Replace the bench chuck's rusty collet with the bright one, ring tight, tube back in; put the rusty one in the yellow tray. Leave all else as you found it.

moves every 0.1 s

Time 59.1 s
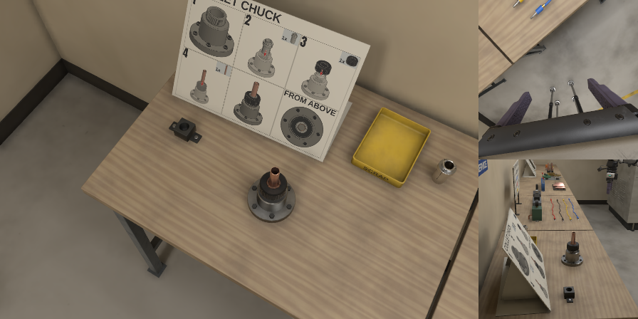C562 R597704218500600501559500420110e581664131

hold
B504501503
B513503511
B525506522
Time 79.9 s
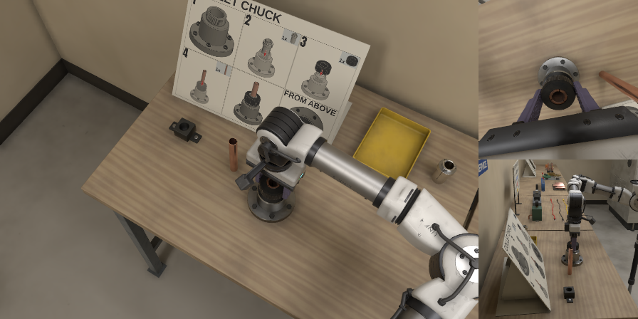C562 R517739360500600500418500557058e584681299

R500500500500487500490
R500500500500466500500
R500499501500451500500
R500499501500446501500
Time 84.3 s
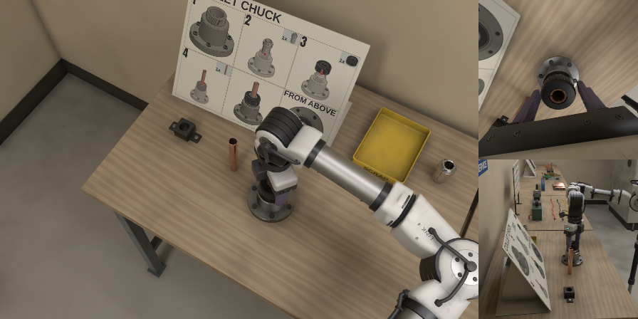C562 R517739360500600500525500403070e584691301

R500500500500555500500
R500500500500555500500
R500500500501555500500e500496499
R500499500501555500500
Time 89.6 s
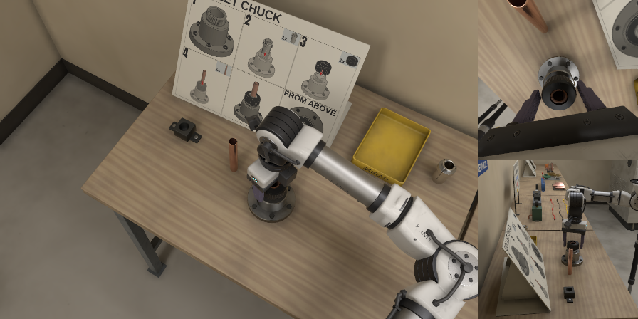C562 R517739360500600500574500567071e584696302

R500500500500523500500
R500500500500543500500
R500500500500553499500
R500500500500555499500
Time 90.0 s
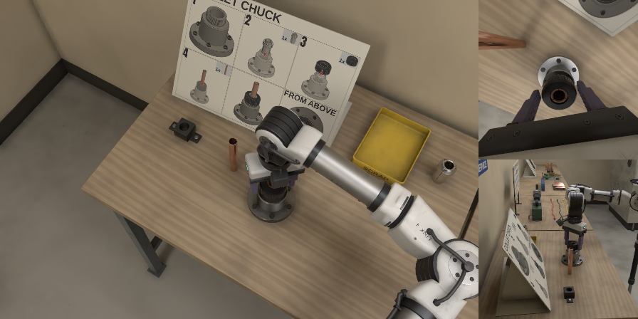C562 R517739360501600500599499512071e584694302

R500500500500555500500
R501500500500555500500e501499499
R501500500501555500500
R500500500501555500500
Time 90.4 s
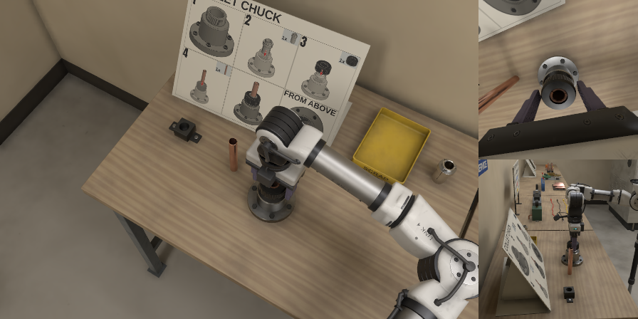C562 R517739360500600500576500436071e584693301

R500500500500555500500
R500500500500555500500
R500500500500555500500
R500500500500555500500
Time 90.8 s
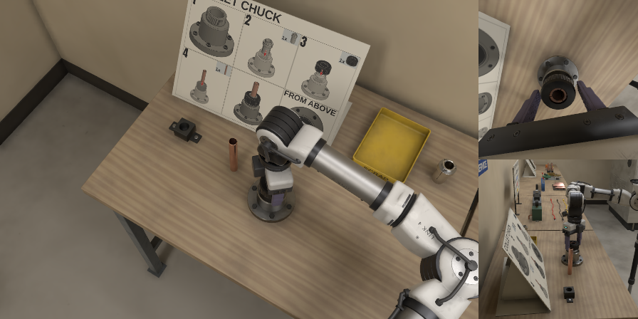C562 R517739360500600500515500401071e584690301

R500500500500555499500e500498500
R500500500500555499500
R500500500501555500500
R500500500501555500500
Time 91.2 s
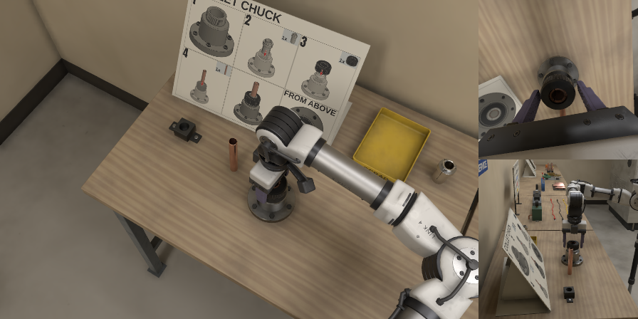C562 R517739360500600500431500428071e584688301

R500500500500554500500
R500500500500554500500
R500500500500555499500
R500500500500555499500
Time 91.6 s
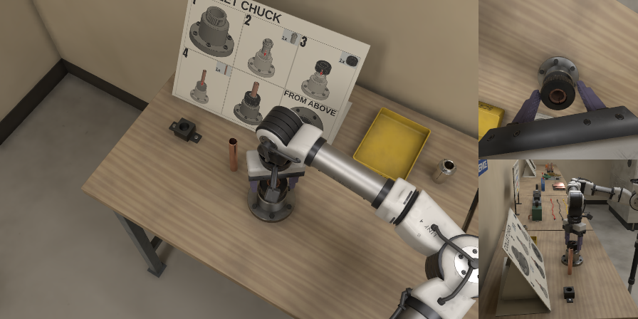C562 R517739360500600500400500500071e584685300

R500500500500555500500
R500500500501551500500
R500500500501532500500
R500499500500512500500
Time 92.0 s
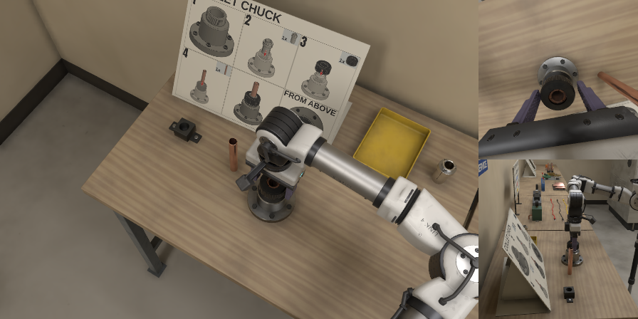C562 R517739360500600500417500556071e584681300

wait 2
R500500500500500500460
R500500500500500500460
R500500500500500500460
hold
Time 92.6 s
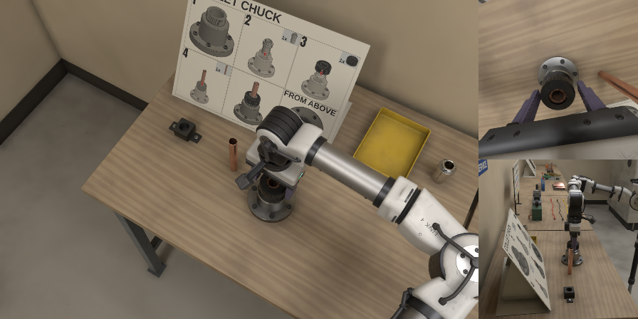C562 R517739360500600500418500557067e584681300

hold
R500500500500500500460
R499500500500496500490
R499500500500477500490
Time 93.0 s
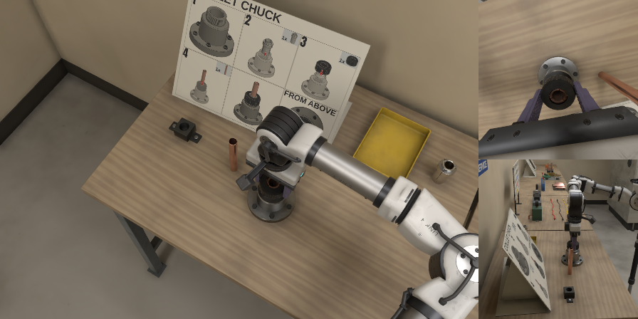C562 R517739360500600500414500552058e584681300

R499500500500457500490e500510502
R499500500500447500500
R499500500499445500500
R499500500499444500500
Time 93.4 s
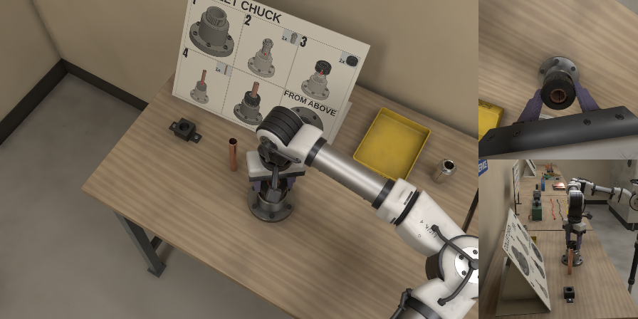C562 R517739360501600500402500478058e584685300

R499500500499444501500
R499500500499444501500
R499500500499445501500
R499500500499445501500
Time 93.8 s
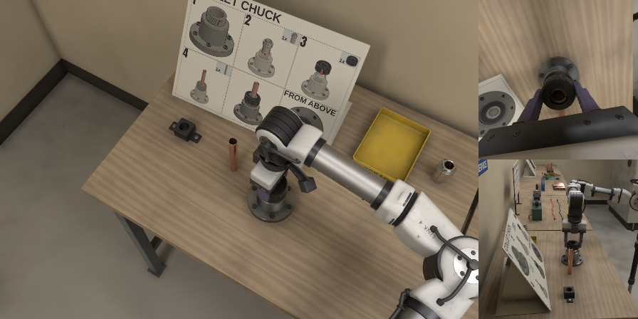C562 R517738360501600500449501414058e584687301

R498500500499444501500e500511502
R498500500499444501500
R498500500499444501500
R499500500498445501500
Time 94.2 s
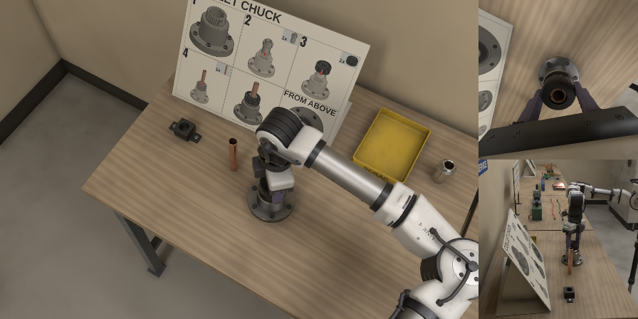C562 R517738360501600501528501404058e585690301

R499500500498445501500
R499500500498444500500
R499500499498444500500
R499500499499445500500e497506503
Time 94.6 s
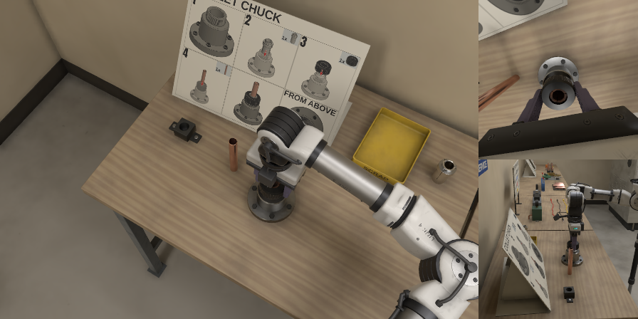C562 R517738360500600501589501455058e585692301

R499500499499445500500
R499499500499444500500
R499498500499444500500
R499497500499444500500
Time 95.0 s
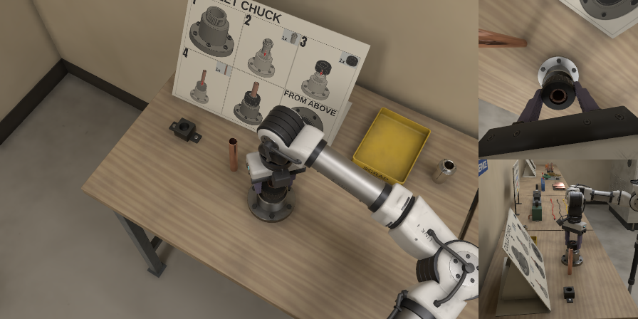C562 R517738360500600500594500534058e584694301

R499495500500448500500
R499495500500468500500
R499498500500489500500
hold
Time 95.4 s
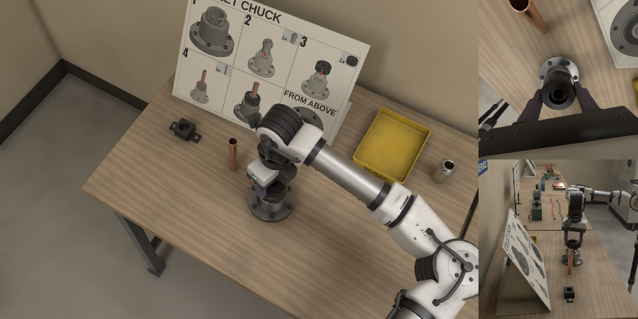C562 R517737360500600500574500567058e584694302

R500499500500500500500
R501498499
R501491500
R500483500e499486500
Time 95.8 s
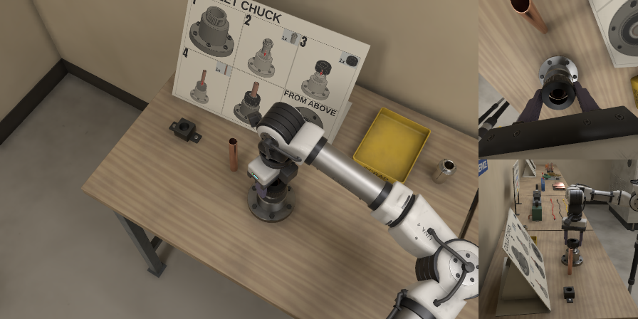C562 R517735360500600500574500567058e584694302

R499481500e498475499
R500483500
R501490500
hold
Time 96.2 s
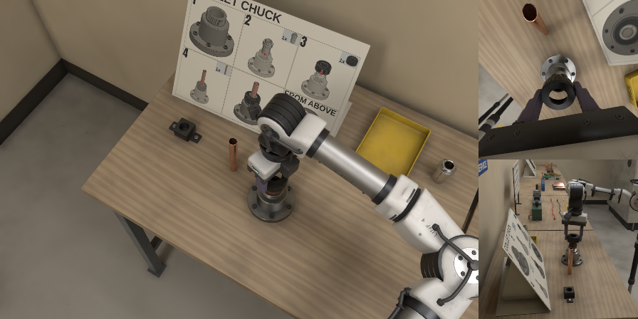C562 R517729360500600500574500567058e584686301

hold
hold
R501499488500511500500
R503500475500523500500
R505501463500533499500
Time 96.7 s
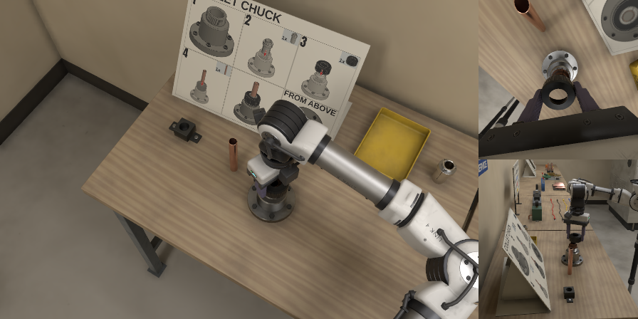C562 R518730355500600500584500554058e586686298

R505504457500539500500
R505511455500543500500
R505517456500544500500
R504525461500544500500
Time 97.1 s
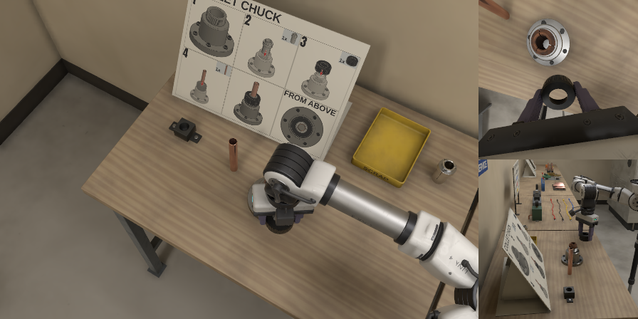C562 R520734336501600501600499496058e595684287

R504532468499542500500
R503538479499536501500
R501540488500528501500
R500533494500516500500
